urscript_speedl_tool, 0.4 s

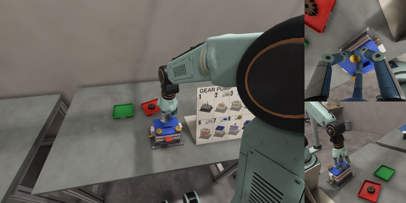R 67 496 386, 0 100 -1, 52 -1 -85, 24, tips 0 -20 146, 18 -5 143, -10 20 144. Base. Camera 619, 0 70 71, 100 0 0

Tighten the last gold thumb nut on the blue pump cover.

speedl(in_tool([0.000, 0.000, 0.000, 0.00, 0.00, 0.00]), a=5)
rq_move(141)
set_thumb([0.000, -0.039, 0.000])
set_index([0.040, 0.055, 0.007])
set_middle([-0.051, -0.002, 0.004])
set_base([0.000, 0.000, 0.000])
